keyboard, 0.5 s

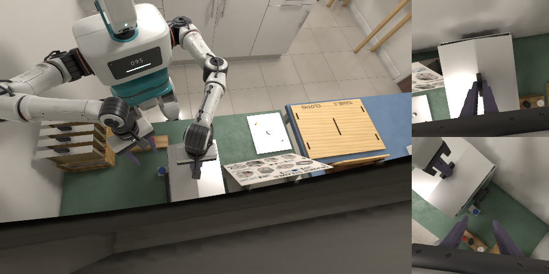R -168 702 214, 11 99 -13, -78 0 -62, 64. L 16 747 184, 1 100 -7, -99 0 -15, 12. Base. Camera 1056, 7 92 39, 100 -8 0

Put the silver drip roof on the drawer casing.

L> a3 f14 s9 x11
